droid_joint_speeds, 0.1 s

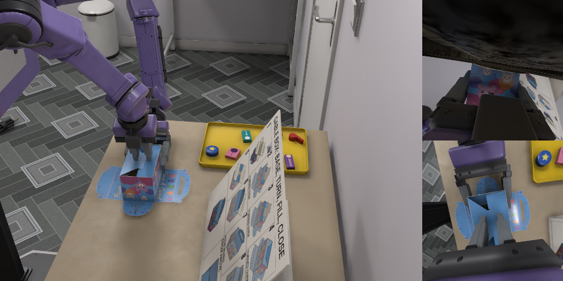R joints 129 1 36 108 -31 -27 150, 423 12 94, 2 26 -96, 100 5 3, 22. L joints 98 34 29 103 67 -46 27, 419 43 38, 4 -94 -34, 100 5 0, 83. Torso joints 770. Base. Camera 706 -917 837, -10 80 -59, 99 12 0

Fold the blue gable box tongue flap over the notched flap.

[0.00, 0.00, 0.00, 0.00, 0.00, 0.00, 0.00, 0.77, 0.00, 0.00, 0.00, 0.00, 0.00, 0.00, 0.00, 0.13, 0.000, 0.000, 0.000, 0.00]
